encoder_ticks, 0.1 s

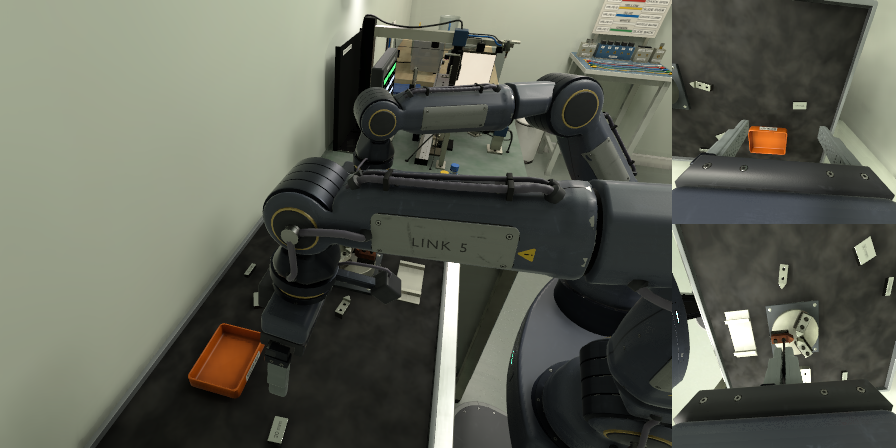R joints -42 55 -6 50 -11 88 114, 510 102 1086, 0 0 -100, 97 26 0, 4. L joints 14 11 -2 81 -19 77 2, 446 413 1118, 10 3 -99, -28 96 0, 100. Torso joints 522. Base. Camera 260 633 1530, 41 -68 -60, -85 -53 3
1573,2669,1977,2615,1925,3049,3345,4,2209,2168,2030,2974,1830,2919,2070,100,522,0,0,2048

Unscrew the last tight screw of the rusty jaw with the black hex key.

1563,2674,1952,2614,1946,3046,3466,0,2209,2168,2030,2974,1830,2919,2070,100,522,0,0,2048
